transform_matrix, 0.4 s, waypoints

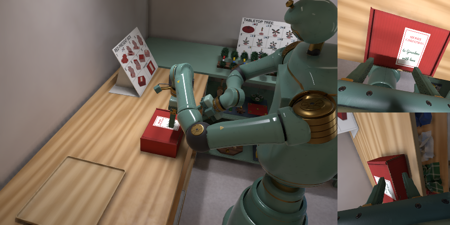R 444 -89 892, 75 -1 -66, -66 0 -75, 40. L 510 29 944, 9 -2 -100, 7 -100 2, 90. Base. Camera 296 924 1597, 21 -80 -56, -95 -29 5
right matrix: -0.005 -0.659 0.752 0.444 -1.000 0.000 -0.007 -0.089 0.004 -0.752 -0.659 0.892; gripper: 0.040
left matrix: 0.994 0.065 0.086 0.510 0.067 -0.998 -0.016 0.029 0.084 0.021 -0.996 0.944; gripper: 0.090
base: 0.000 0.000 0.000

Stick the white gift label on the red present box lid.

right matrix: -0.010 -0.870 0.493 0.468 -1.000 0.004 -0.013 -0.164 0.009 -0.493 -0.870 0.944; gripper: 0.090
left matrix: 0.978 0.158 0.139 0.491 0.160 -0.987 -0.007 0.101 0.136 0.029 -0.990 1.004
